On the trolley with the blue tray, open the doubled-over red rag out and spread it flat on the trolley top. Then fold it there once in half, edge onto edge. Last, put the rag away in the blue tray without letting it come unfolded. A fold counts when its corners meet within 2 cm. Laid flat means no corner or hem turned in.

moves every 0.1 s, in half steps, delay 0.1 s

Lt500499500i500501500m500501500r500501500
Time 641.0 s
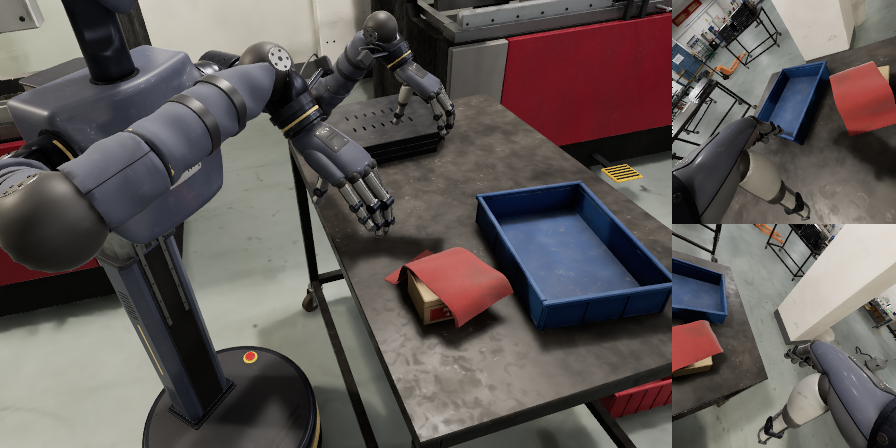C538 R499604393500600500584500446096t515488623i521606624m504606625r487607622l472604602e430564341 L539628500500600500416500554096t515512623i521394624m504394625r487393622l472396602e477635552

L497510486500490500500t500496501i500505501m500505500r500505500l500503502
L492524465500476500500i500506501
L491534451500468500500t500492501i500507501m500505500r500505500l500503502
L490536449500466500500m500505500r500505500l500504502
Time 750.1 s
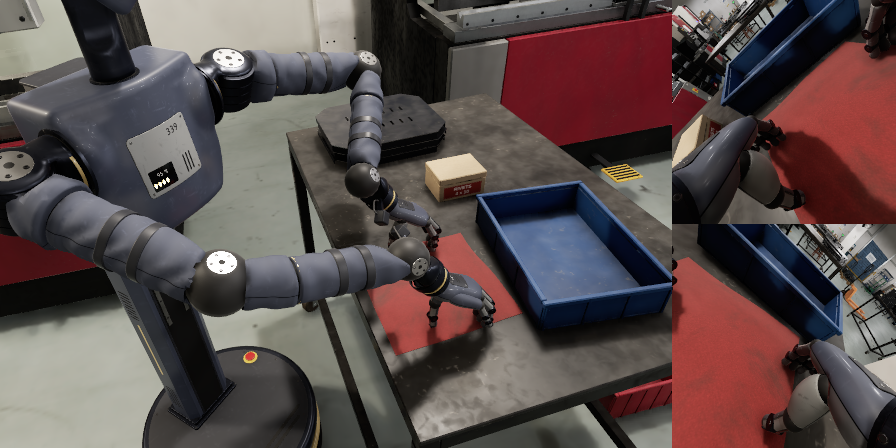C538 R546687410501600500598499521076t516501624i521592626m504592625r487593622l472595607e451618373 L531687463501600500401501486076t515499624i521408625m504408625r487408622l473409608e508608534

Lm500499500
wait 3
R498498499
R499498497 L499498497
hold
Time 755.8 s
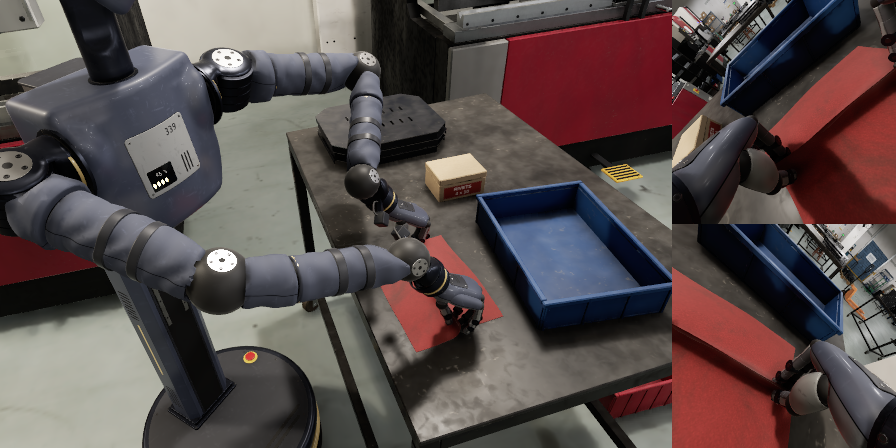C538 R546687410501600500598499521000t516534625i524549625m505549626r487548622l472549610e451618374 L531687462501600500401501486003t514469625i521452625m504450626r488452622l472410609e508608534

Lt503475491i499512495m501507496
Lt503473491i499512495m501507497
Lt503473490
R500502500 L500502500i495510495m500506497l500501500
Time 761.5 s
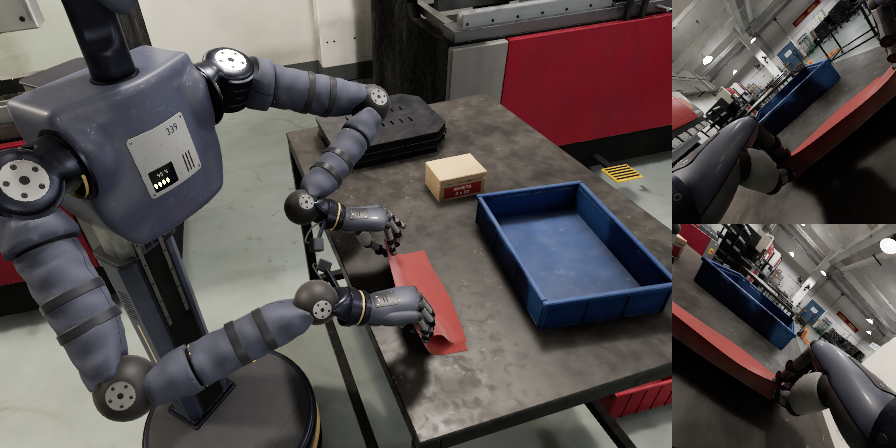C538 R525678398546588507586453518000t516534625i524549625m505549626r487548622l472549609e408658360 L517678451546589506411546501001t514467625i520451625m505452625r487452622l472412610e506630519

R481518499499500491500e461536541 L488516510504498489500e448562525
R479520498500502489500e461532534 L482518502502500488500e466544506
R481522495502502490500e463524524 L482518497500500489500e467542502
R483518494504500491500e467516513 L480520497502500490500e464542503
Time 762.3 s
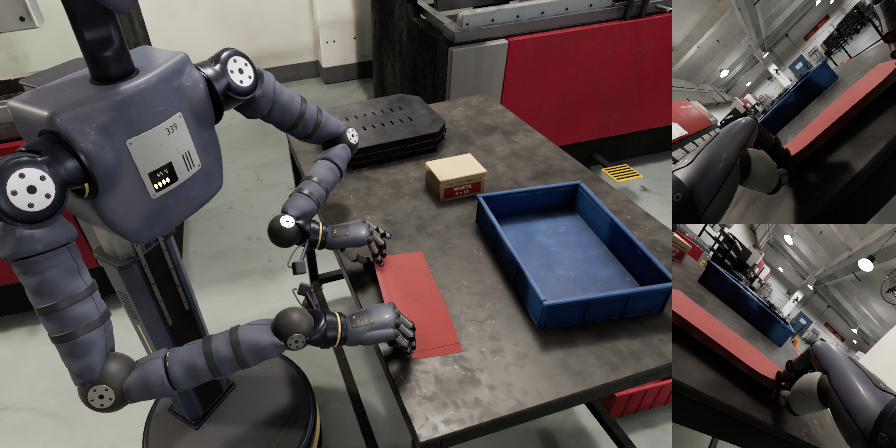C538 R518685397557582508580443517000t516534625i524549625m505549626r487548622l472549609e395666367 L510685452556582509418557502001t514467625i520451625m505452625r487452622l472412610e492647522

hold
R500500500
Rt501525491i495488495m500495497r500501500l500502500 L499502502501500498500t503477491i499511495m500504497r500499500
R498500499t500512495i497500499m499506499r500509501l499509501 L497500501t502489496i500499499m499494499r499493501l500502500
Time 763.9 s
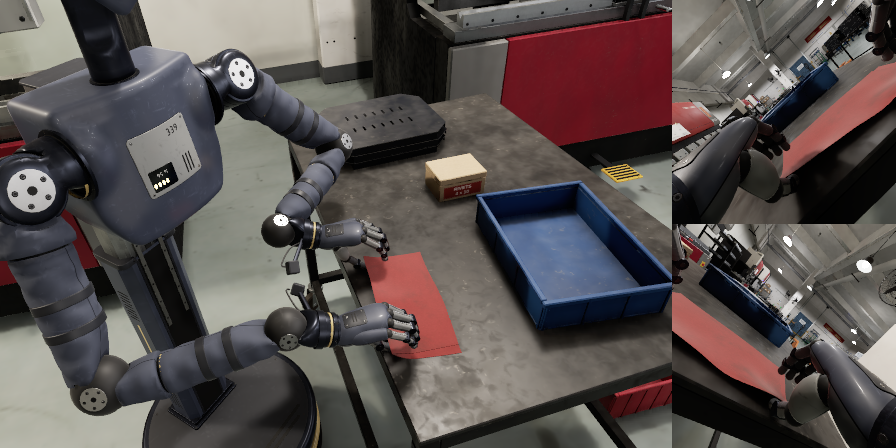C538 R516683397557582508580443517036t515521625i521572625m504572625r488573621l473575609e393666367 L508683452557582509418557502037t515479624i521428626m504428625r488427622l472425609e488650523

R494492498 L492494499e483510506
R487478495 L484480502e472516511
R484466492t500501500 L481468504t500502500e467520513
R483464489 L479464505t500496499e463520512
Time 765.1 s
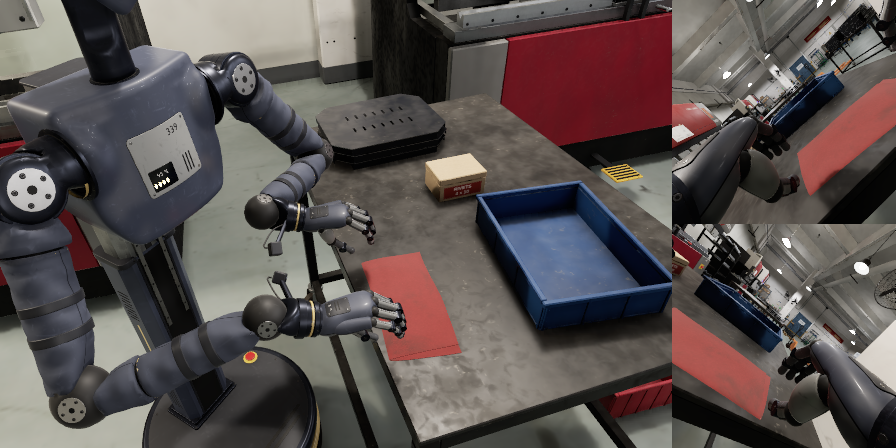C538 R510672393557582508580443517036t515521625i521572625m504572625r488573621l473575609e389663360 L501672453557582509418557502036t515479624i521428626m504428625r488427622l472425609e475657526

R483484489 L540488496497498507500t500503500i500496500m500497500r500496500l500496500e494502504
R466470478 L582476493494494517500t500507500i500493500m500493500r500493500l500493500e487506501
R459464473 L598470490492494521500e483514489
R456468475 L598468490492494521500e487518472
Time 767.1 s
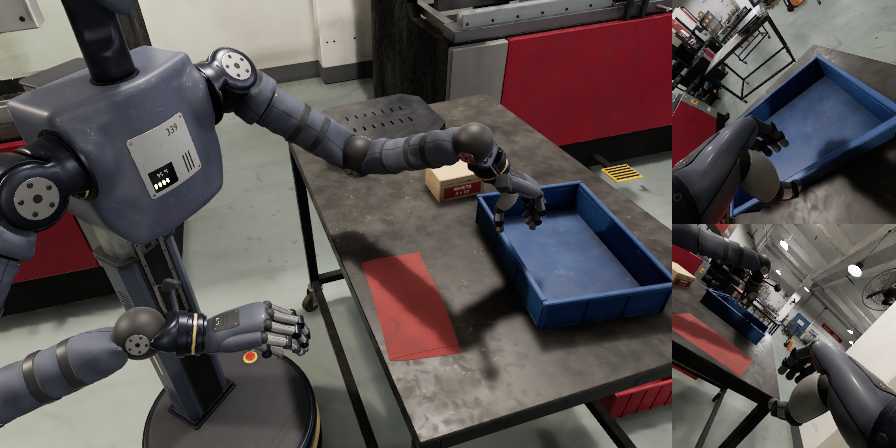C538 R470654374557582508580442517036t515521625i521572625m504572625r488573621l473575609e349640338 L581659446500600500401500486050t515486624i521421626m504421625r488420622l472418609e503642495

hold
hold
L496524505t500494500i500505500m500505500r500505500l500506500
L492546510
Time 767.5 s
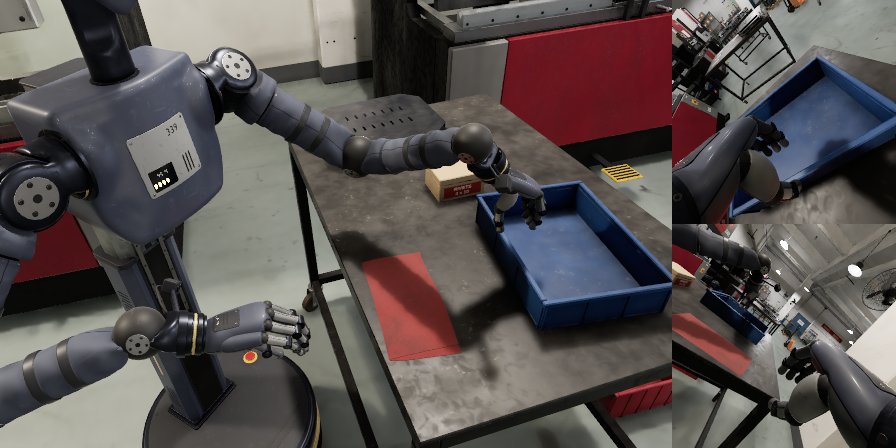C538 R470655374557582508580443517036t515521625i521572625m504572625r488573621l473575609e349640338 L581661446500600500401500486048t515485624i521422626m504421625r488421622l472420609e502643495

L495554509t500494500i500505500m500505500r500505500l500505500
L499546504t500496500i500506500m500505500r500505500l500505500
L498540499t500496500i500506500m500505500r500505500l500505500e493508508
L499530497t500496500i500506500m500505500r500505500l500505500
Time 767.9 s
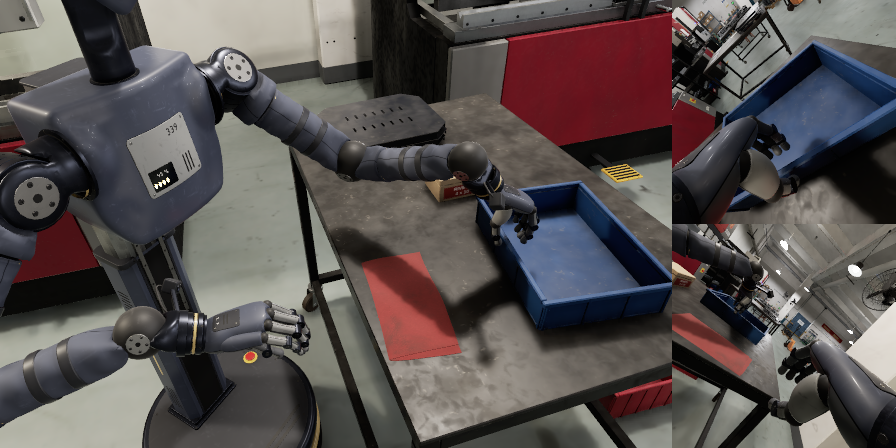C538 R471655374557582508580443517036t515521625i521572625m504572625r488573621l473575609e349640338 L580672447500600500401500486034t515478624i521430626m504429625r488428622l472427609e499647497

L500516500t500496500i500506500m500505500r500505500l500505500
Lt500496500i500506500m500505500r500505500l500505500
Lt500496500i500506500m500505500r500505500l500505500
Lt500495500i500506500m500505500r500505500l500505500
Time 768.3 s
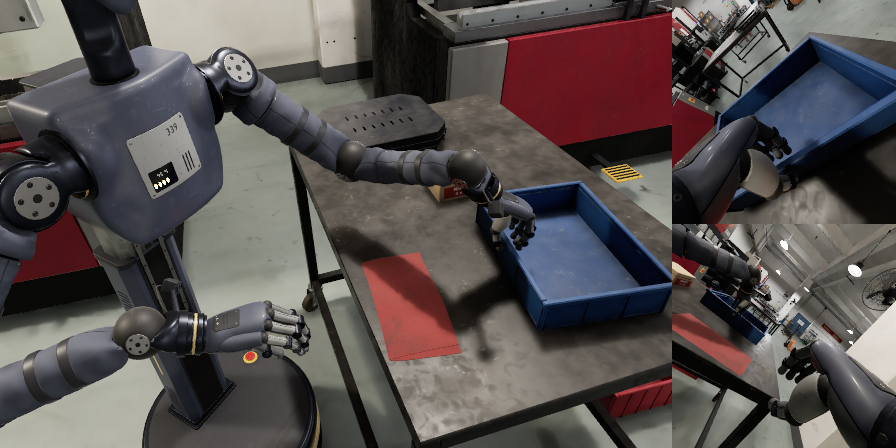C538 R471655374557582508580443517036t515521625i521572625m504572625r488573621l473575609e349640338 L580674447500600500401500486023t515474624i521437626m504435625r488434622l472433609e499647498

L500500500t500495500i500506500m500505500r500505500l500505500
Lt500495500i500506500m500505500r500505500l500505500
Lt499500500i500506500m500505500r500505500l500505500
Lt500501500i500506500m500505500r500505500l501505500
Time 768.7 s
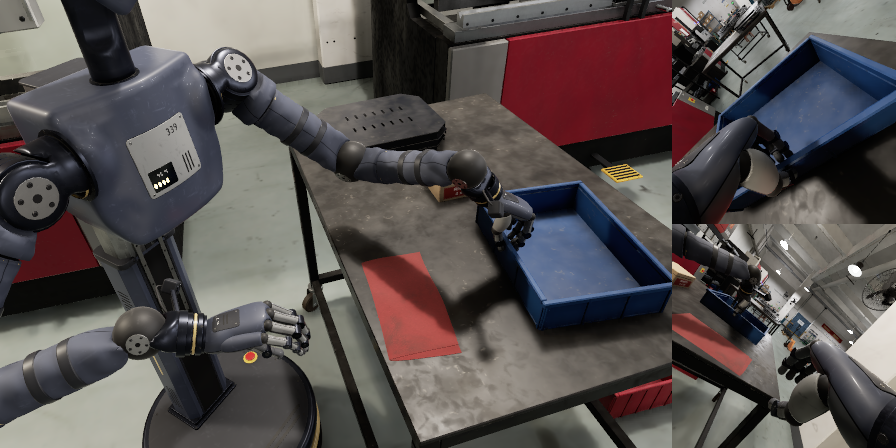C538 R470655374557582508580443517036t515521625i521572625m504572625r488573621l473575609e349640338 L580674447500600500401500486013t515470625i521444626m504441625r488441622l472440609e499647498

Li500506499m500505500r500505500l501505500
Lm500505500r500505500l500505500
Lm500505500r500505500l500504500
Lt500492498i500503499m500501499r500507500l500506500
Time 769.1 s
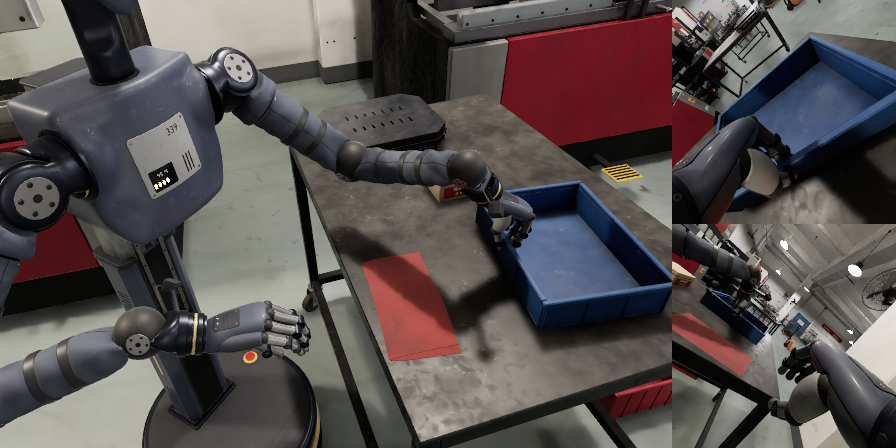C538 R471655374557582508580443517036t515521625i521572625m504572625r488573621l473575609e349640338 L580674447500600500401500486008t515472625i521449625m504447625r488447622l472446609e499647498

Lt501480494i499509497m500502498
Lt503470489i498514494m500504497r501505498
L497498501t504469487i498516492m500505497r501506497l501502499
L489498500t504469487i499517492m500506497r501507497
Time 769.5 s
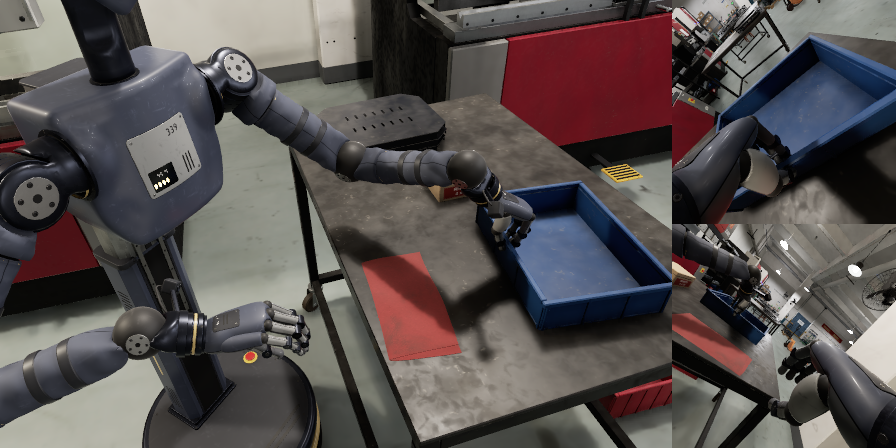C538 R471655374557582508580443517036t515521625i521572625m504572625r488573621l473575609e349640338 L580674447501600500401501487003t515468624i519450625m504449624r487449622l472449610e499647498

L477498498r501506497l501503499
L465498497r501507497l501502499
L455498495m501505498
L449498493i498518491
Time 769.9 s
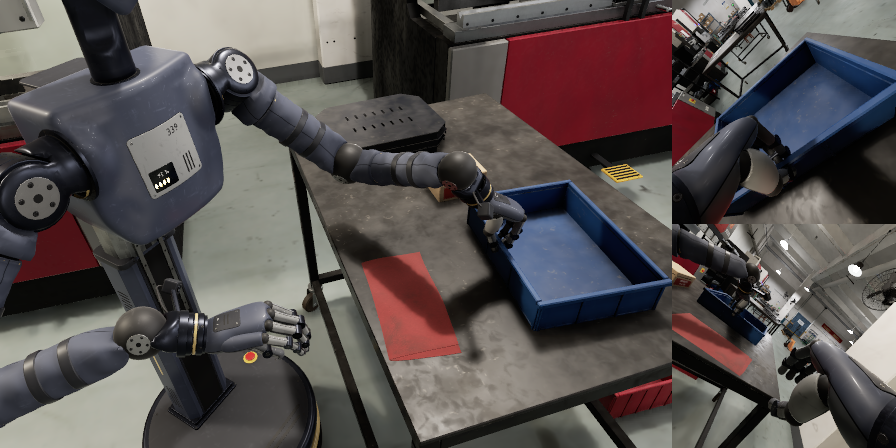C538 R471655374557582508580443517036t515521625i521572625m504572625r488573621l473575609e349640338 L573674446501600500401501487003t516467624i521449625m504449624r487450622l472450609e496650500

L445498492
L443498493
L445498494t501470487l499500500
L451498494
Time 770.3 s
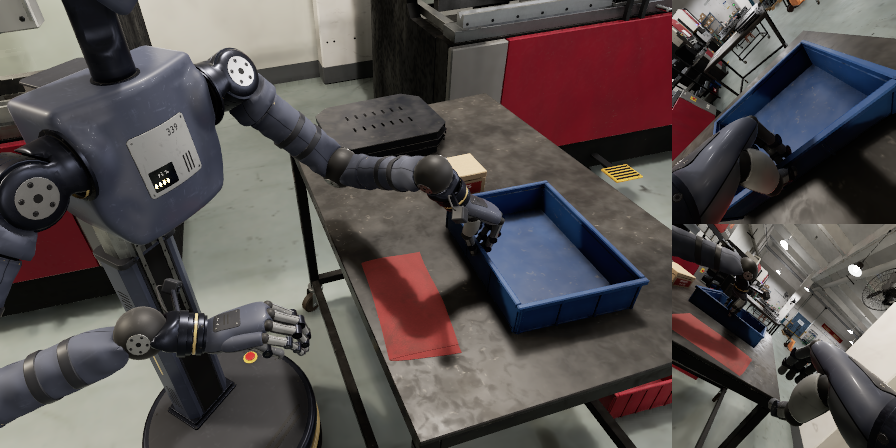C538 R471655374557582508580443517036t515521625i521572625m504572625r488573621l473575609e349640338 L562674445501600500401501486003t517467624i523450625m504449624r487451622l473451608e491654503

L457498494
L465498495
L474500496l501500500
L486498497
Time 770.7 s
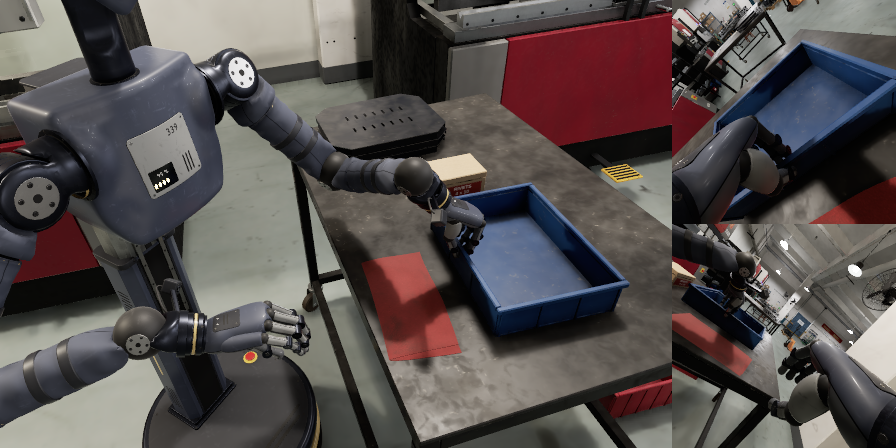C538 R471655374557582508580443517036t515521625i521572625m504572625r488573621l473575609e349640338 L554674444501600500401501486003t517467624i523450625m504449624r487451622l472451609e488657503

hold
hold
L499498502499500504500t500477492i497514494m500503499r501504498
Lt500492498i499505498m500501499r500501499
Lt500501500i501499500m500499500r500499500l500499500
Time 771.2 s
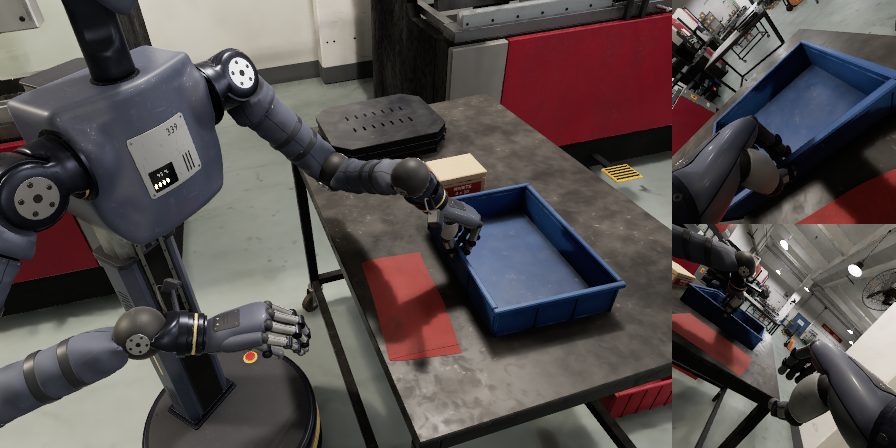C538 R471655374557582508580443517036t515521625i521572625m504572625r488573621l473575609e349640338 L553674444500600499401500486003t516468624i521449626m504449624r487451622l473451608e488657503

L500498500t500502500i501498500m500498500r500498500l500497500
Lt500503500i501497500m500497500r500497500l500496500
L498496499t500503500i500496500m500496500r500496500l499495500
L500484500t499510500i500484500m500487501r500485500l499486501
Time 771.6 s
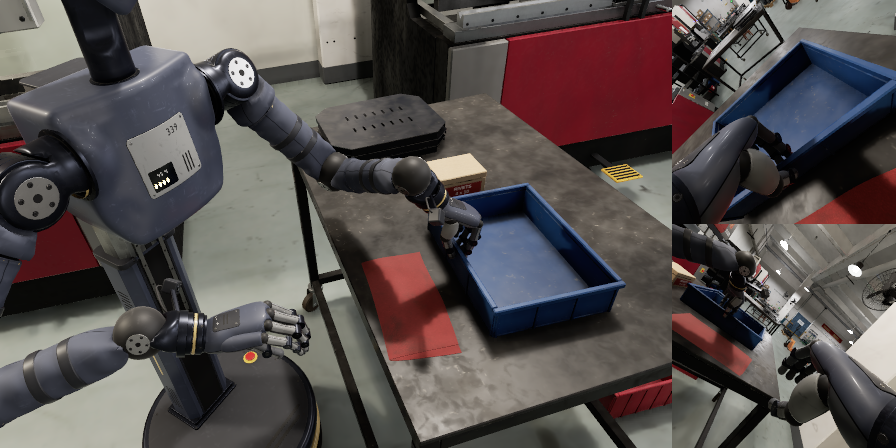C538 R470655374557582508580443517036t515521625i521572625m504572625r488573621l473575609e349640338 L553674444500600499401500486009t516471624i523446626m504447624r487448622l473447608e488656503

L500470500t499517500i500477500m500482501r499475500l499476501
L494454500t499522500i499473500m500472501r500472500l500473501
L489450500502502501500t499522500i499474500m500472501r501473500l499475499
L485464501502516501500t500513499i498483499m500480500l500482498
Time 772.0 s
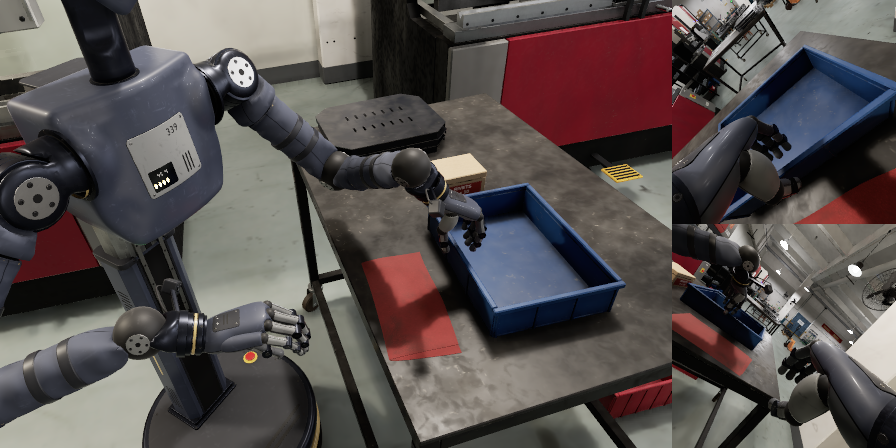C538 R471655374557582508580443517036t515521625i521572625m504572625r488573621l473575609e349640338 L552666444500600499401499486054t515490625i522420626m504422625r486421622l472420610e490655502

L483482500500530500500t500505499r501490499l501490498
L478494500499536502500l501495498e498494538
L477498500499538502500
L473502498500538500500
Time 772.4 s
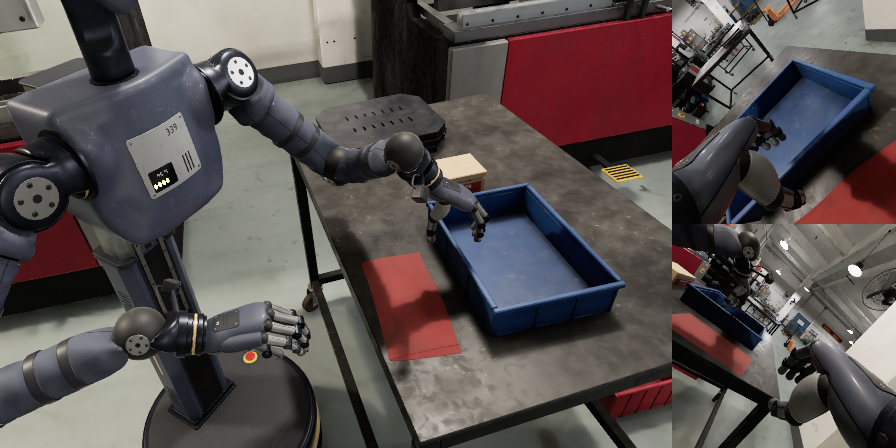C538 R471654374557582508580443517036t515521625i521572625m504572625r488573621l473575609e349640338 L548662444499600500400499508076t515499624i521407625m504408625r487407621l472407608e490653509

L473502498500538500500l500498499
L472502500500538500500
L472502500500536500500
L470504499500536500500
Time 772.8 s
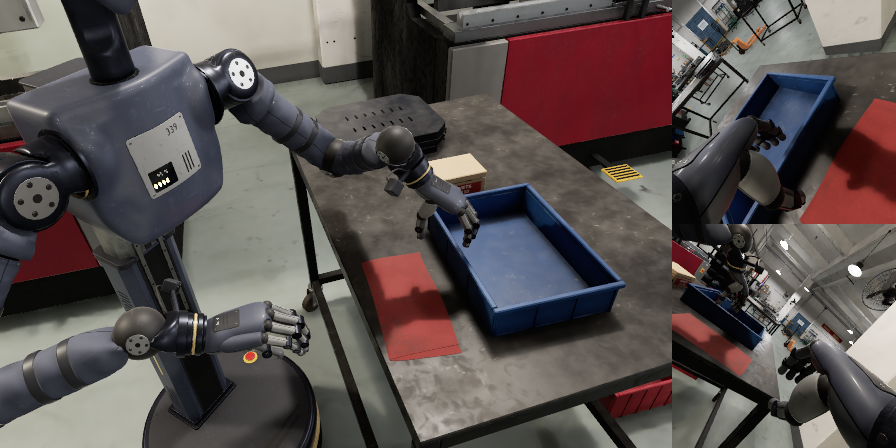C538 R470655374557582508580443517036t515521625i521572625m504572625r488573621l473575609e349640338 L542663443499600501407499536076t515499624i521407625m504408625r488407621l473409609e488653516

L470506499499538502500
L472506500499538502500
L475506499500538500500
L473508498500536500500
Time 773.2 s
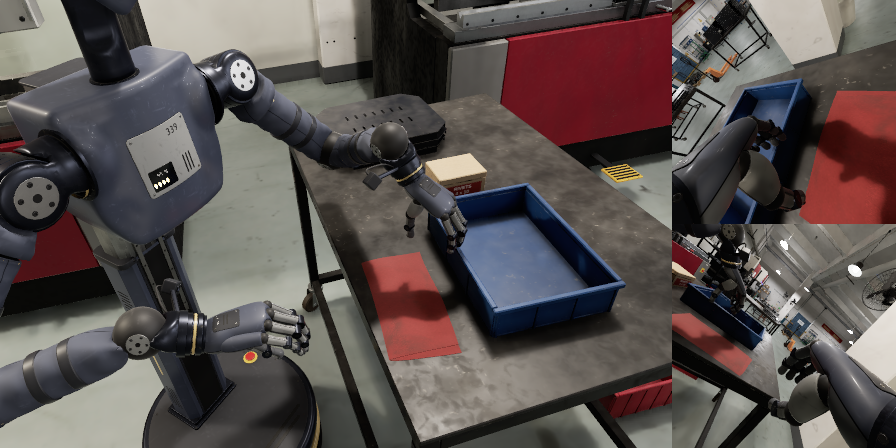C538 R470655374557582508580443517036t515521625i521572625m504572625r488573621l473575609e349640338 L536664443499600501420499560076t515499624i521407625m504408625r488407621l473409609e486651523

L470512499500536500500
L470514499497538501500
L472514500497538501500
L472514500500536500500
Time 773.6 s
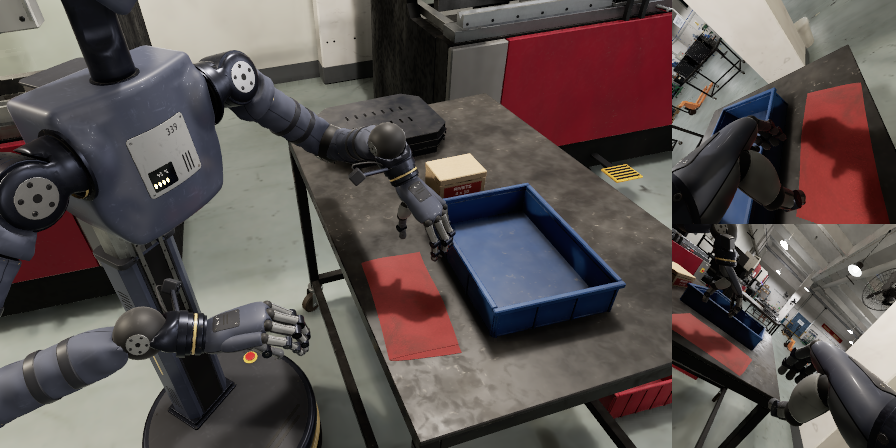C538 R470655374557582508580443517036t515521625i521572625m504572625r488573621l473575609e349640338 L530667443500600501441499580076t515499624i521407625m504408625r488407621l473409609e485649529

L472516500500536500500
L473516498500538500500
L473516498500538500500
L470516499499538502500
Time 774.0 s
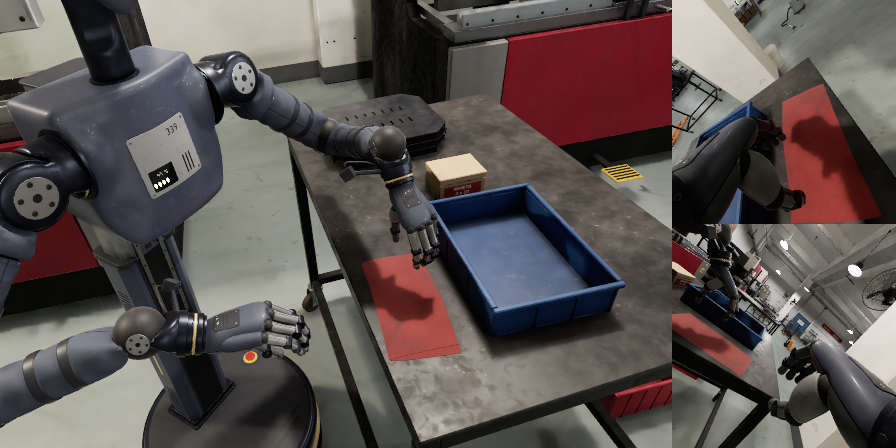C538 R470655374557582508580443517036t515521625i521572625m504572625r488573621l473575609e349640338 L524670443500600501465499594076t515499624i521407625m504408625r488407621l473409609e484647533

L474514501499534502500
L485508501500522500500
hold
hold
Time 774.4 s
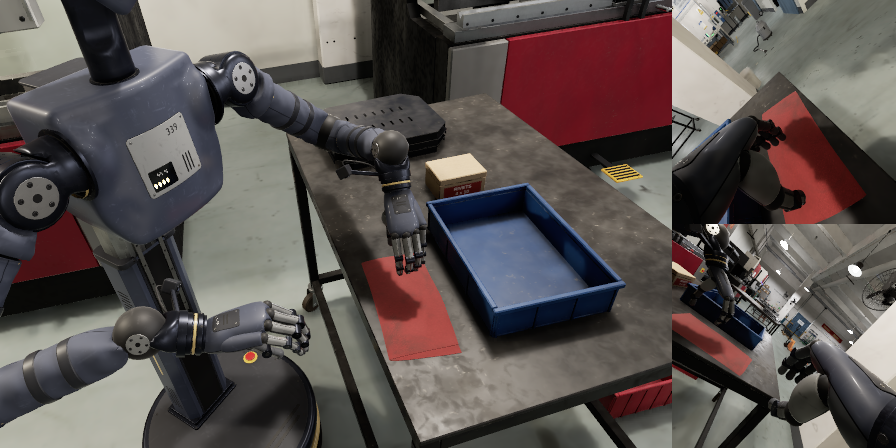C538 R470655374557582508580443517036t515521625i521572625m504572625r488573621l473575609e349640338 L520672443500600501485499599076t515499624i521407625m504408625r488407621l473409609e484646534

hold
L500526500
L500550500497498501500
L498554499
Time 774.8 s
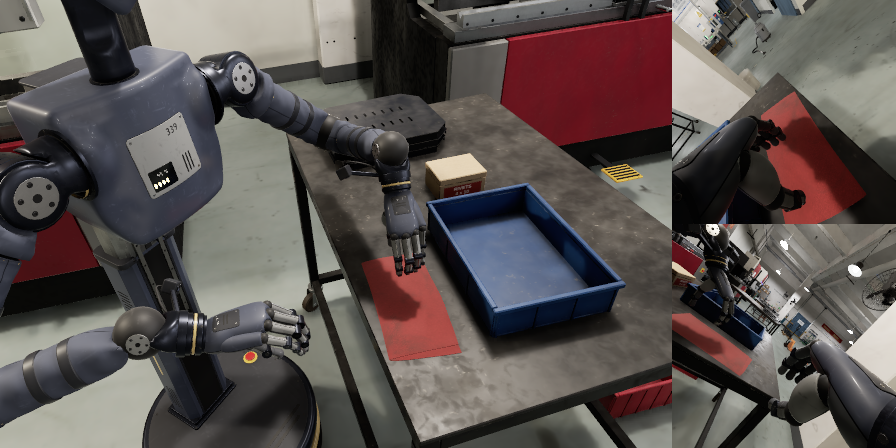C538 R470655374557582508580443517036t515521625i521572625m504572625r488573621l473575609e349640338 L520676443500600501485499599076t515499624i521407625m504408625r488407621l473409609e482648535

L500542500498500499500
L502534501
L500528500
L500516500
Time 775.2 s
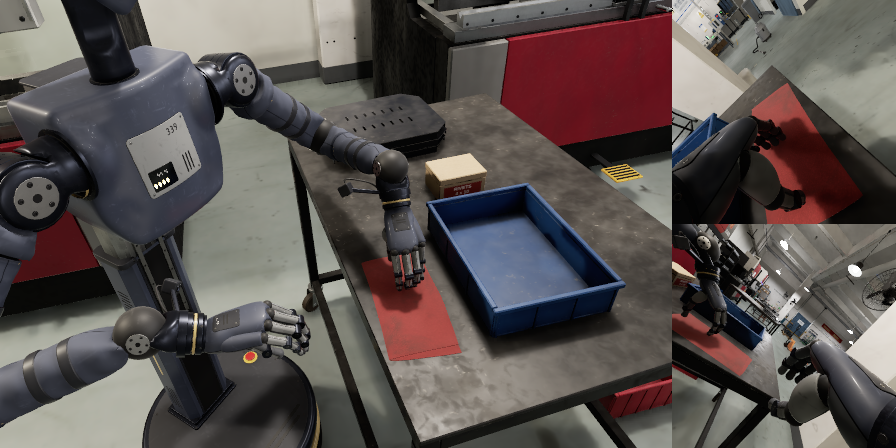C538 R470655374557582508580443517036t515521625i521572625m504572625r488573621l473575609e349640338 L520685443500600499485501599076t515499624i521407625m504408625r488407621l473409609e480649535

hold
hold
hold
L498502499
L497506501
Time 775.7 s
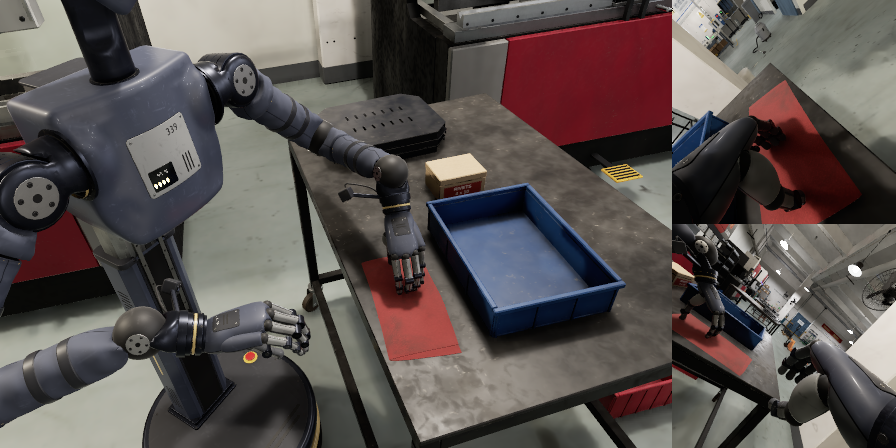C538 R470655374557582508580443517036t515521625i521572625m504572625r488573621l473575609e349640338 L520686442500600499485501599076t515499624i521407625m504408625r488407621l473409609e479650535

L497510501
L499510502
Lt500500501
hold
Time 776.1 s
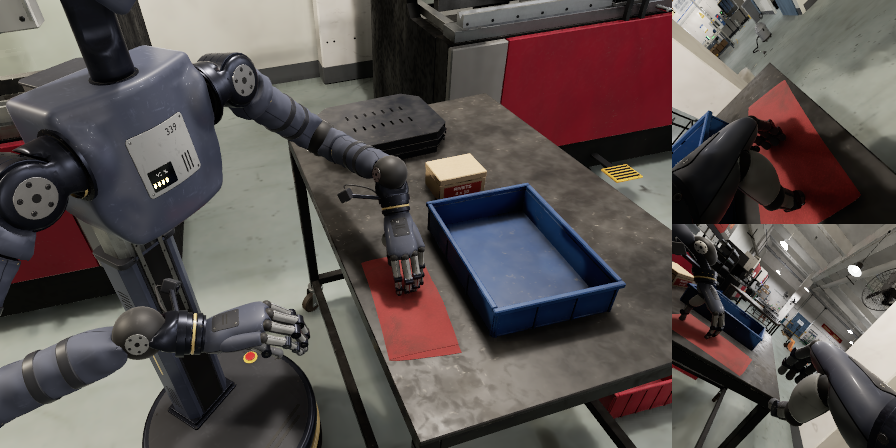C538 R470654374557582508580442517036t515521625i521572625m504572625r488573621l473575609e349640338 L520687442500600499484501599076t515499624i521407625m504408625r488407621l473409609e479650535

hold
hold
Lt501500500
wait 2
Lt500496500i500507500m500505500r500506500l499505501
L499510502502502501500t500495500l499505501
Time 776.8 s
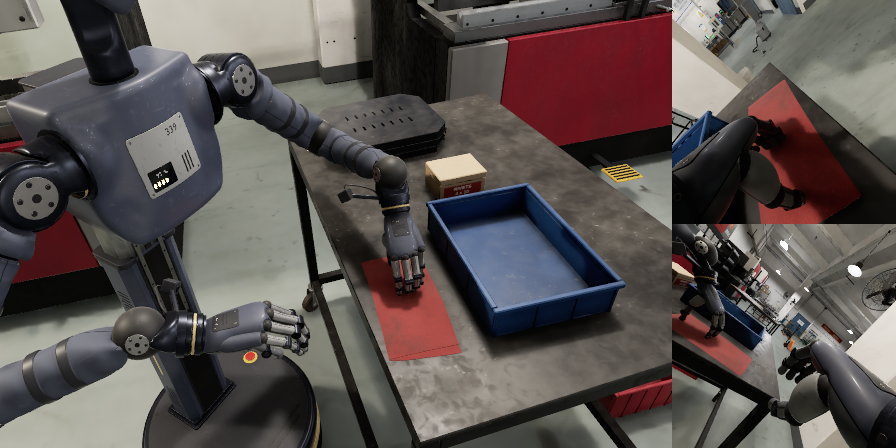C538 R470655374557582508580442517036t515521625i521572625m504572625r488573621l473575609e349640338 L520687442500600499484501599075t515498624i521409625m504408625r488408621l473411609e479650535

Li500507500m500505500r500506500l499503500
Lt500494500i500506500m500505500r500505500l499498499
L499508502i500506500m500505500r500505500l499497498
Lt501494500i500506500m500505500r500505500l499495498
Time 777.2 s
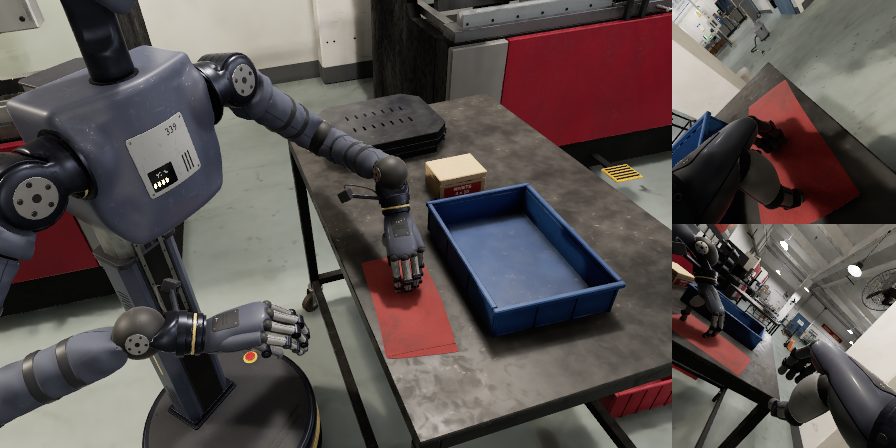C538 R470654374557582508580442517036t515521625i521572625m504572625r488573621l473575609e349640338 L520687442500600500485500599065t514495624i521416625m504414625r488416621l473418611e480650534

Lt501494500i500506500m500505500r500505500l499492498
Lt501494501m500505501r500505500
Lt501494501i500505501m500505501r500505500
Lt501494500i500505500r500505500
